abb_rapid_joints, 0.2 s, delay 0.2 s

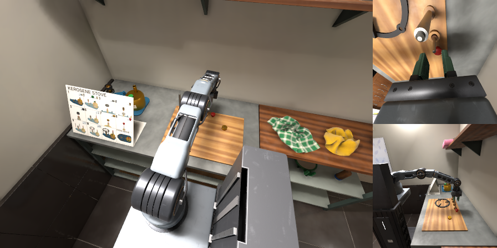R joints 94 77 36 0 67 -94, 14 -635 130, 0 0 -100, 1 -100 0, 30. Torso joints 595. Base. Head -75 52. Camera -41 94 836, 16 -59 -79, -97 -26 0
MoveAbsJ [94.1,77.0,35.7,-0.1,67.4,-94.5], vmax, fine, tool0;
g_MoveTo 30.4;
Set_torso [595.0];
Set_base [0.0,0.0,0.0];
Set_head [-74.9,52.1];

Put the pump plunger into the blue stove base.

MoveAbsJ [94.1,79.4,34.0,-0.1,66.8,-94.5], vmax, fine, tool0;
Set_base [-0.3,0.0,0.0];
Set_head [-74.8,52.1];
